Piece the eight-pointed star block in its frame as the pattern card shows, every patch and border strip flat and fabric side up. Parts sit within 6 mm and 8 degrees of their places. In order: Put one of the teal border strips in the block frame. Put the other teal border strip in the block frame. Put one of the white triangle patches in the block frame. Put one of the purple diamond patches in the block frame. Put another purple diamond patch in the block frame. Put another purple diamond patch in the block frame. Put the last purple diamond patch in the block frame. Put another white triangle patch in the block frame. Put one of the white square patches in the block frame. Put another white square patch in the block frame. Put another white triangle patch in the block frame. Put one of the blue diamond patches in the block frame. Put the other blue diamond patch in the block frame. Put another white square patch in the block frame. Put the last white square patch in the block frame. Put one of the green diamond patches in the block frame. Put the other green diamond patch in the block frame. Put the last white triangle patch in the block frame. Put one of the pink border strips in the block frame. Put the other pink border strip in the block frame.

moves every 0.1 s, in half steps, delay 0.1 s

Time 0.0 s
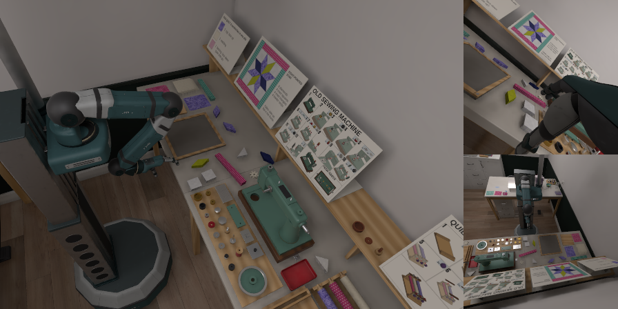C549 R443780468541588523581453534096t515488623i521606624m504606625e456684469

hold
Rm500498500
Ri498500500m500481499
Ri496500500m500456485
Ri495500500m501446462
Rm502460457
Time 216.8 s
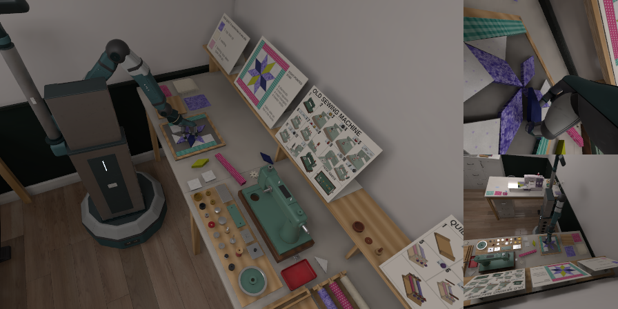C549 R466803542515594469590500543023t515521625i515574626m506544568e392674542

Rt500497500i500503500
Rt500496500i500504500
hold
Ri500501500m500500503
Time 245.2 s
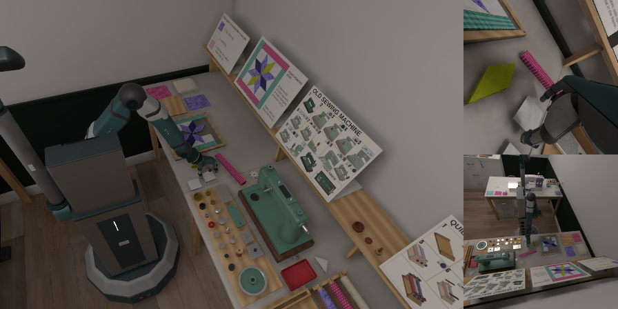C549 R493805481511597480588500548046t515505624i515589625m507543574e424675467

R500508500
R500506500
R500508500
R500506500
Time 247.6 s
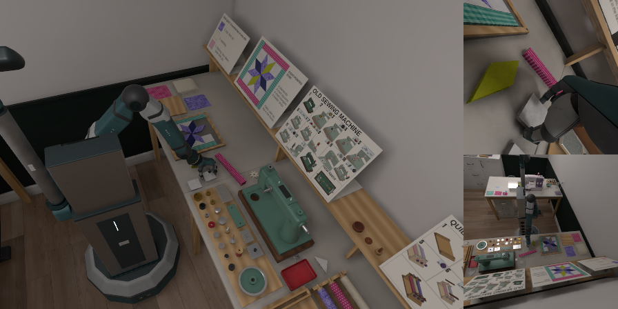C549 R493806481511597480588500548036t515512624i515582625m507543570e425675467

R498466501
R499446507
R495434519503500501500
R492448545507498501500
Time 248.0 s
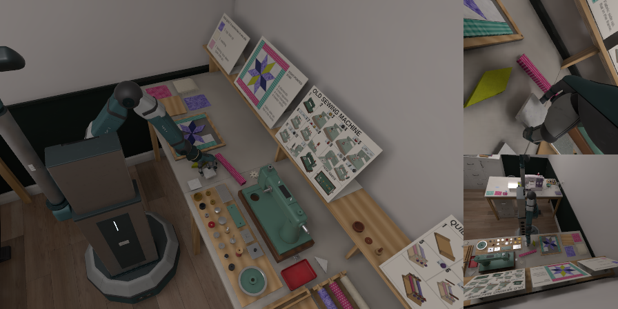C549 R493796483511597481588500548036t515512624i515582625m507544569e418670466

R489472570510498502500
R489490584512498503500
R487496589513498505500
R483498591513498505500
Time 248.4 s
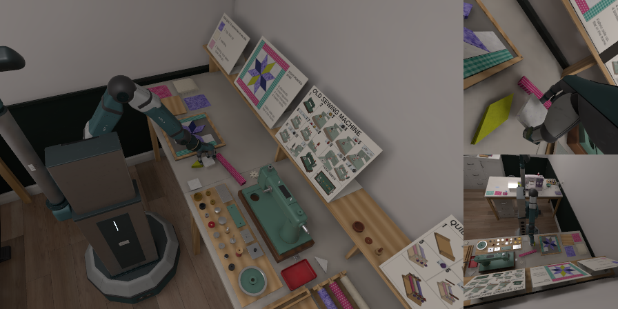C549 R491792499509599489587498549036t515512624i515582625m507544569e414669471

R484498592513498505500
R486500592513498505500
R485500590513500505500
R484498588513500505500
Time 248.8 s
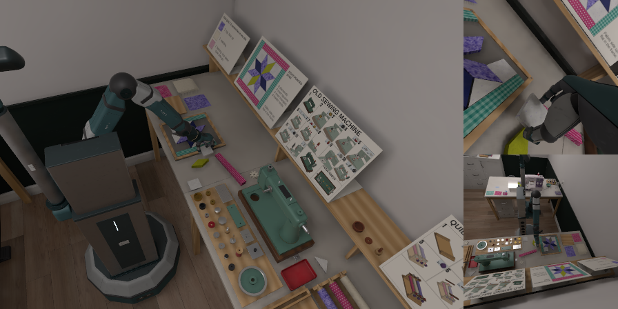C549 R488792517505600498587497550036t515512624i515582625m507544569e414670477

R482496589513500505500
R483498591513500505500
R486500592512500508500
R486500592512500508500
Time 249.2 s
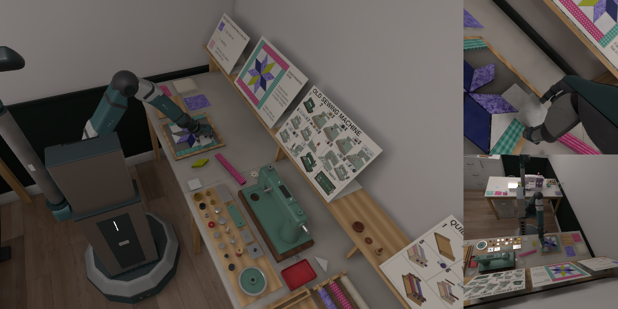C549 R485792536501600506587496549036t515512624i515582625m507544569e415673484

R487500589512502508500
R487500589512502508500
R485502590512502508500
R485502590512502508500
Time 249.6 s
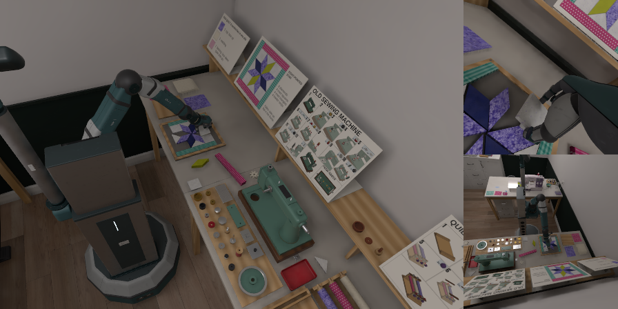C549 R482792554495599514588497548036t515512624i515582625m507544569e415677492

R484500588512504508500
R485500585510504509500
R486504583510504509500
R489522568510502507500
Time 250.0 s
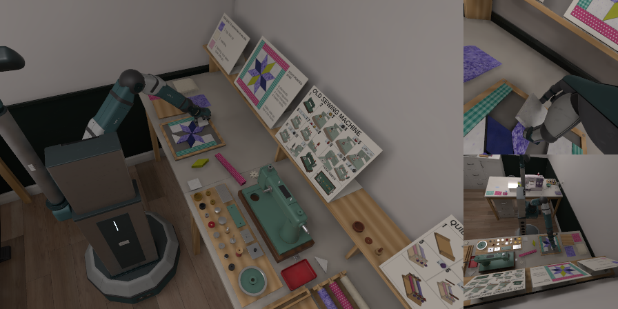C549 R480792572489597522589500545036t515512624i515582625m507544569e416682500

R490540551506502504500
R493542529
R496534511503500501500
R499520503
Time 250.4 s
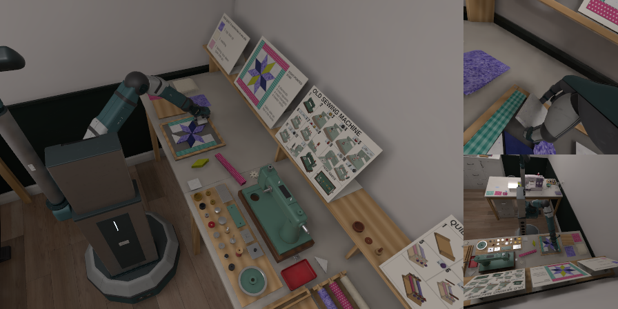C549 R478800579487596525589500545036t515512624i515582625m507544569e418688505

R500510500
R503506501
R502506499
R500506500
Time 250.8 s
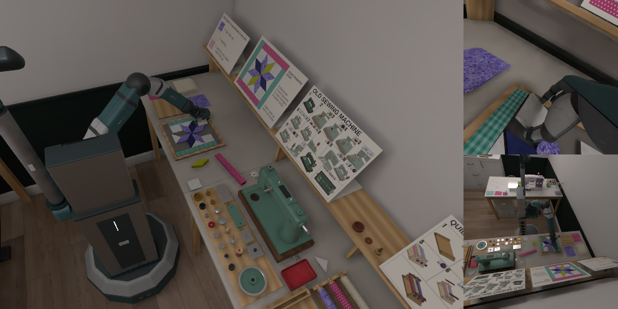C549 R479802580488596525589500545036t515512624i515582625m507544569e419689506

R498506501
R497506503503502501500
R497506503
R499506503
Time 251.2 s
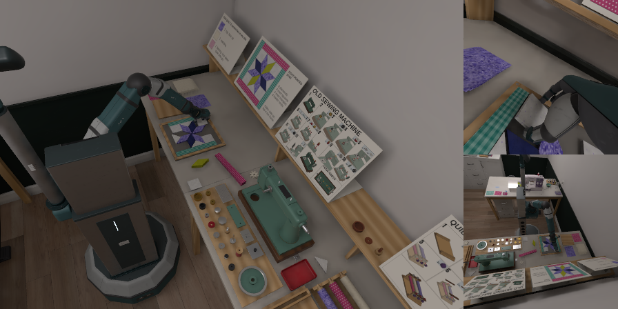C549 R478803580487596526590500544036t515512624i515582625m507544569e419690506

hold
R500502500
hold
hold
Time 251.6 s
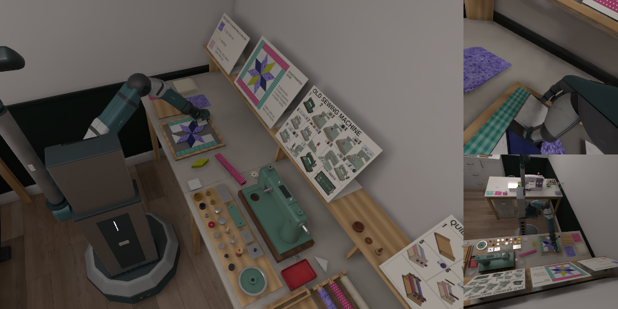C549 R478804580487596526590500544036t515512624i515582625m507544569e419690507

hold
hold
hold
R502502499
R501504497
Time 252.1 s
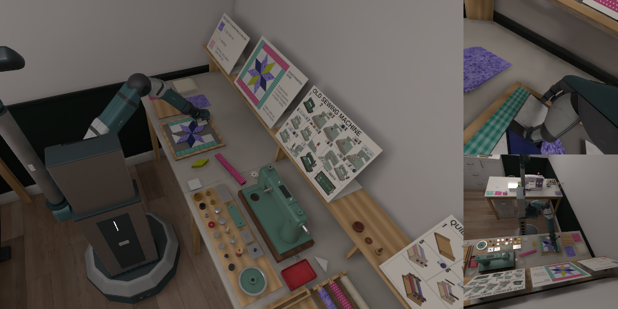C549 R478804580487596526590500544036t515512624i515582625m507544569e419691507

hold
R498504501
hold
R499504503
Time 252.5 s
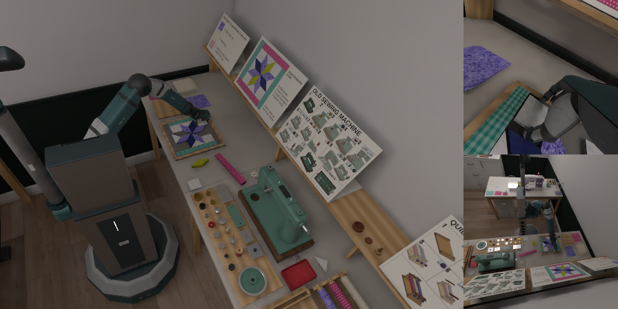C549 R478805580487596526590500544036t515512624i515582625m507544569e419691507

hold
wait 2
Rt500502500i500498500
Rt500499500i501500500
Rt500498500i500502500
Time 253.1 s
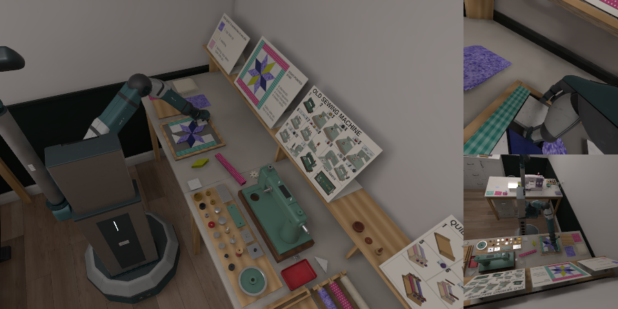C549 R478805580487596526590500544036t515511624i515582625m507544569e419691507

Rt500498500i500502500
hold
Rm500500501
Rm500500502
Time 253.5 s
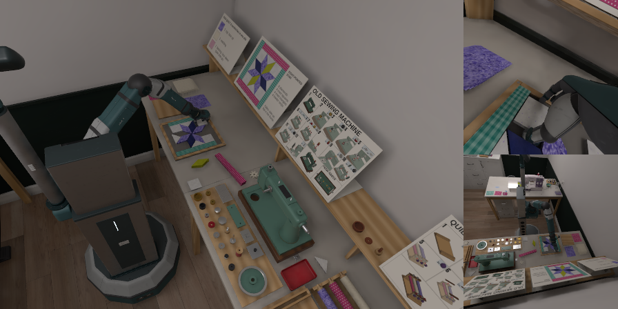C549 R478805580487596526590500544039t515510624i515584625m507544569e419691507

Rm500500503
Rm500500503
R500500500498500501500m500500503
R500500500496500502500
